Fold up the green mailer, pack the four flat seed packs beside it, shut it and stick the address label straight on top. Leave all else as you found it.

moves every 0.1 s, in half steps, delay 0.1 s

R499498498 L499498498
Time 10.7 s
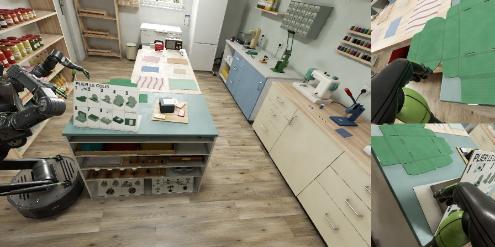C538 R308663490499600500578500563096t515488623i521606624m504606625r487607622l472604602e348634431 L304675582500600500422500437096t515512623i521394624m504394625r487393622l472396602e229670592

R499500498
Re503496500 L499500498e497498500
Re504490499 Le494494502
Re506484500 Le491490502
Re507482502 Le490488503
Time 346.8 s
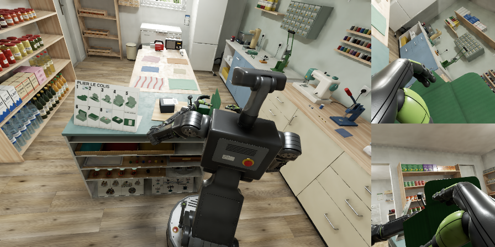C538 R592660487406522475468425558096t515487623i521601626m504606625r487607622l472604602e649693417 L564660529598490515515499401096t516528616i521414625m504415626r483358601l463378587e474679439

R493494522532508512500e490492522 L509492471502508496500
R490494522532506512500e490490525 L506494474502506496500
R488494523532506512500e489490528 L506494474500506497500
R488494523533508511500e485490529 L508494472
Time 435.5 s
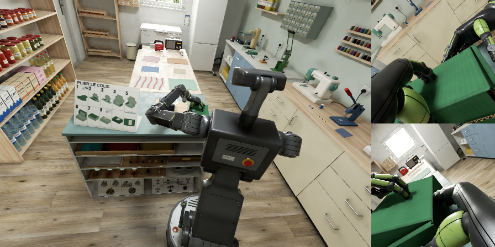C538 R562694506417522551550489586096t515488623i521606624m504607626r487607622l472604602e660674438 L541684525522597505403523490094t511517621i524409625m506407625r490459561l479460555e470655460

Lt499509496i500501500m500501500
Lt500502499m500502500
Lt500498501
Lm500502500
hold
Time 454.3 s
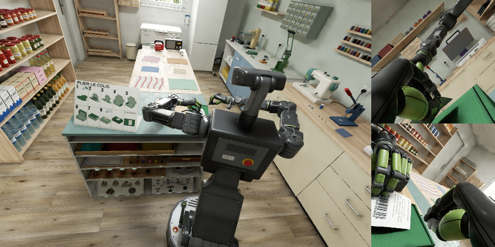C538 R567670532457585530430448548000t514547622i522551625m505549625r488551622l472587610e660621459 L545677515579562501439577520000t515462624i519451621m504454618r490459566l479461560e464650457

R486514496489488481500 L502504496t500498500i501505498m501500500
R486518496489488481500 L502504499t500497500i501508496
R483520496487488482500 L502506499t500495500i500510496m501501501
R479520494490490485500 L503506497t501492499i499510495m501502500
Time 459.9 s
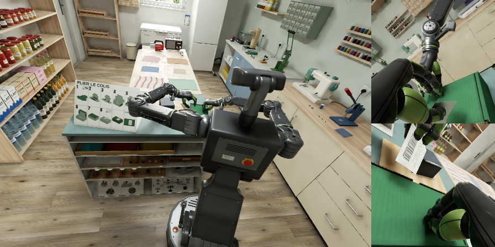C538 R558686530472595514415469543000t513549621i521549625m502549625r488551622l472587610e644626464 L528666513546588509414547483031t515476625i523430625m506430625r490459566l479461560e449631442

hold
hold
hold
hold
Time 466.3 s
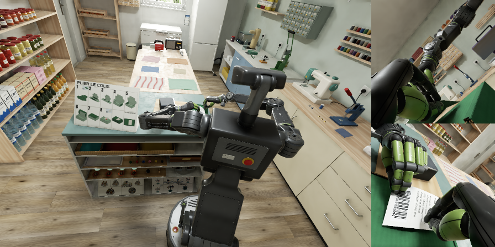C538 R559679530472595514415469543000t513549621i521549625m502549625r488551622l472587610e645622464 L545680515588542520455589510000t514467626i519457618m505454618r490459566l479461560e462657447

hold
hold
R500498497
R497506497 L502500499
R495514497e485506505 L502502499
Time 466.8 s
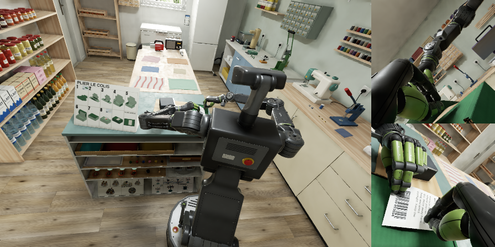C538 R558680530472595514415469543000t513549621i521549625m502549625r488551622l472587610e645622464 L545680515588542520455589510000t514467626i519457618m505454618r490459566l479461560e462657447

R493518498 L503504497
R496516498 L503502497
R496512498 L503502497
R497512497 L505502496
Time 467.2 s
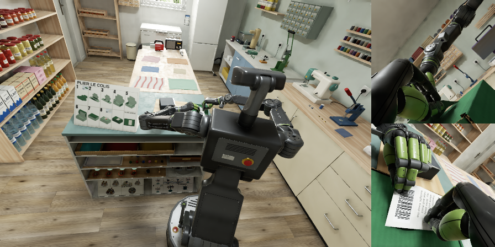C538 R557684531472595514415469543000t513549621i521549625m502549625r488551622l472587610e643624464 L545681515588542520455589510000t514467626i519457618m505454618r490459566l479461560e462658447

R497508497 L505502496
R497506497 L505502496
R499506496i498483492r500498500 L503500497
R502508496t506518491i498484493m502493497r500496500
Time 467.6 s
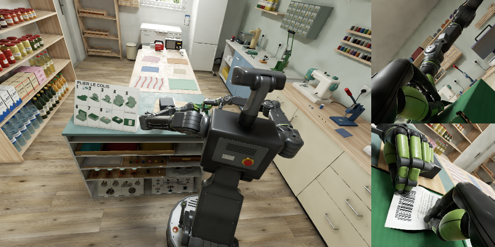C538 R556686530472595514415469543000t513549621i521549625m502549625r488550622l472587610e642626464 L545682515588542520455589510000t515467626i519457618m505454618r490459566l479461560e462659447

Rt506519490i498486493r500501500
Rt506520489i498485492m502493496
R502506496499500498500t506522488i497485492
Rm502492496
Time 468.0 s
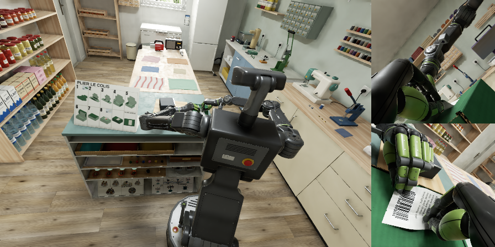C538 R556686531472595514416469543000t514550621i523548625m503549625r488550622l472588610e642626464 L545682515588542520455589510000t515467626i519457618m505454618r490459566l479461560e462659448

Rt505522488i496485493
hold
Rm500491495 Lt501500500i499491504m501491506
Rt505522487i497484492 Lt501500500i498491503m501490504
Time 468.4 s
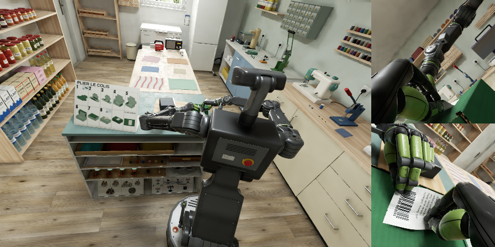C538 R556686530472595514415469543000t513550621i522549625m504550625r488551622l472588610e642626464 L545682515588542520455589510000t515467626i519455619m506453619r490459566l479461560e462659448

Lt499500500i498489504m501490503
Lt499500500i497488504m501491502
Li497487504m502490503
Li498488502m502490502
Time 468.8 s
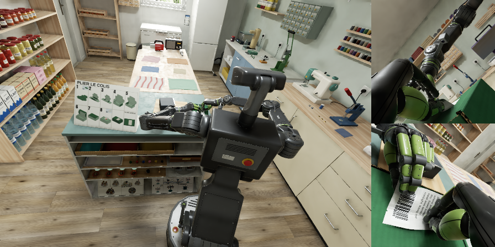C538 R556686530472595514415469543000t513551621i522548625m503550625r488551622l472588610e642626464 L546682515588542520455589510011t516467626i517442624m506439624r490459566l479461560e462659448

Li498490502m502490502
Li497489501m502490501
Li497489501m502489501
Li497490500m503489501
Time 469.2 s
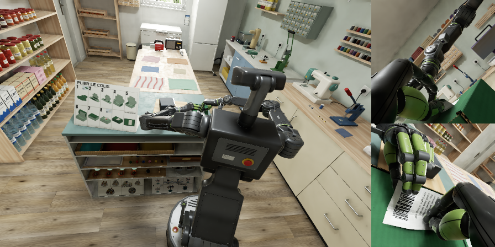C538 R556686530472595514415469543000t513551620i522548625m503550625r488551622l472588610e642626464 L546682515588542520455589510024t516467626i517430626m506426625r490459566l479461560e462659448

Li496490500m503489501
Li496490499m503489500
Li496490499m503490500
Li496491499
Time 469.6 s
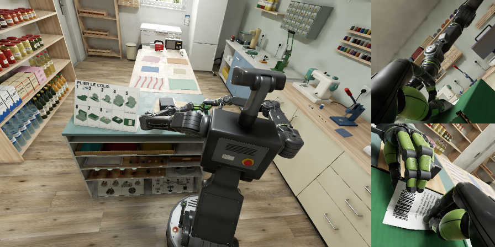C538 R556686530472595514415469543000t513551620i522548625m503550625r488551622l472588610e642626464 L546682515588542520455589510036t516467626i516418626m506414625r490459566l479461560e462659448

R503506497 Lt499500500i496494499m504496500
R503508497 L500496497
Rm502492496 L499494496
L499494493
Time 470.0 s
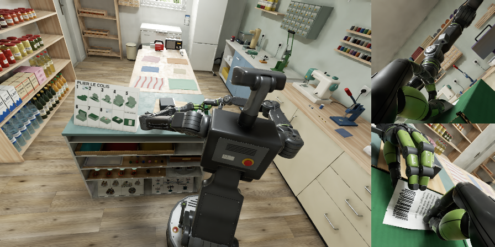C538 R556686531472595514416469543000t513551620i522548625m503550624r488551622l472588610e642626464 L545682515588542520455589510041t516468626i516414626m506410625r490459566l479461560e462659448

L498496491
Rt505521488 L495498491
L497496490
L497496487
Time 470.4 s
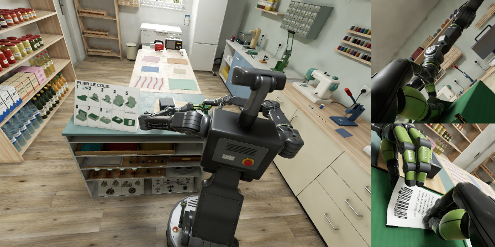C538 R556686531472595514416469543000t514550621i522548625m504550624r488551622l472588610e642626464 L545681514588542521455589510043t513470626i516414625m506410625r490459566l479461560e461658446

L495496488
L495494488
L498496491500502500500
L499496493
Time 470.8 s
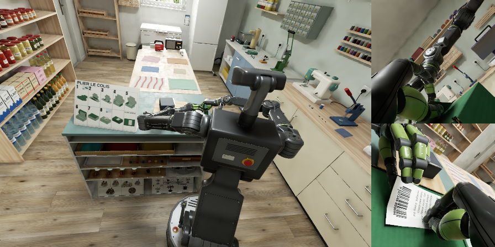C538 R556686531472595514415469543000t514550621i522548625m504551625r488551622l472588610e642626464 L544681512588542520455589510042t514469626i516414625m506410625r490459566l479461560e460657445

Li498497500m502500501
Li501496500m500500501
Li503496500m499500500
Lm498501500
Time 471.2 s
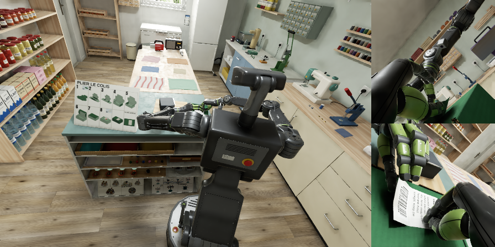C538 R556686531472595514415469543000t514550621i522548625m504550624r488551622l472588610e642626464 L544681512588542520455589510042t515467626i518411626m506409626r490459566l479461560e460657445

L502498496i502498500
L498498491i502499500m499500500
L497498487
L495498485
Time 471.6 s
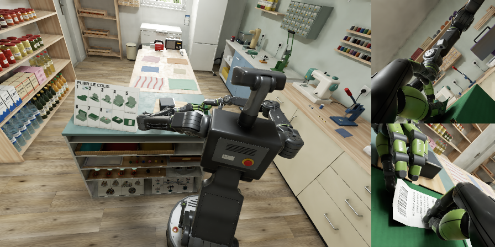C538 R556686531472595514415469543000t514550621i522548625m504550624r488551622l472588610e642626464 L543681510588542520455589510043t515467626i521409626m504409625r490459566l479461560e459657444

L495498485
L497496484
L496494483
L494494481
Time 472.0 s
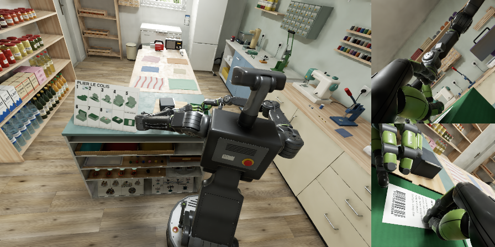C538 R556686531472595514415469543000t514551621i522548625m504551624r488551622l472588610e642627464 L542681507588542520455589510043t515467626i521409626m504409625r490459566l479461560e457655442

L494492481
L493488482
L495488488
hold
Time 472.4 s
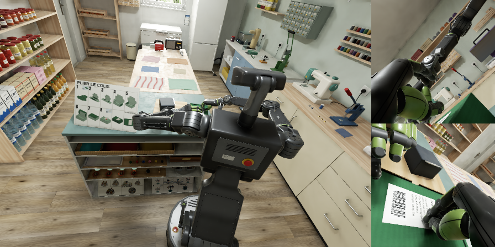C538 R556686531472595514415469543000t514551621i522548625m504551624r488551622l472588610e642627464 L540679504588542520455589510043t515467626i521409626m504409625r490459566l479461560e455653440

L502496496
hold
L502498499
L497492497
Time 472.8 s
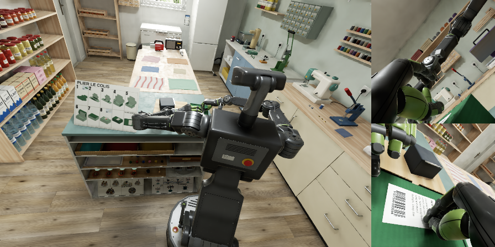C538 R556686531472595514415469543000t514551621i522548625m504551624r488551622l472588610e642627464 L540679504588542520455589510043t515467626i521409626m504409625r490459566l479461560e454653439

L492480494
L485466489
L479454484
R503500497 L477452480498498501500
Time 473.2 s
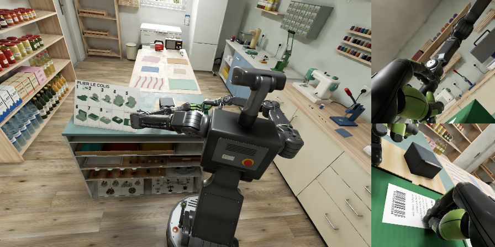C538 R556686531472595514415469543000t514551621i522548625m504551624r488551622l472588610e642627464 L537674502588542520455589510043t515467626i521409626m504409625r490459566l479461560e452649438

R505488496 L480462480498496504500
R501480486 L483472483495494507500
R497480466 L483474483492492512500
R496496461 L483476483489490515500
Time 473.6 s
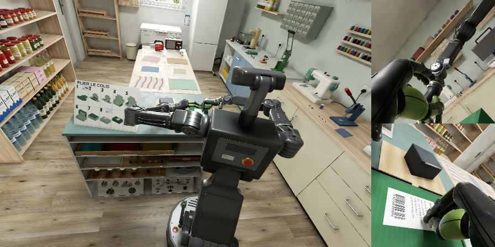C538 R556684529473595514415469543000t514551621i522548625m504551625r488551622l472588610e643624464 L533666499586547522451587505043t515467626i521409626m504409625r490459566l479461560e447639433

R499516477 L483478483489488515500
R501520492 L483480486489488515500
L482482489490488516500
R503496497 L482480489490488516500
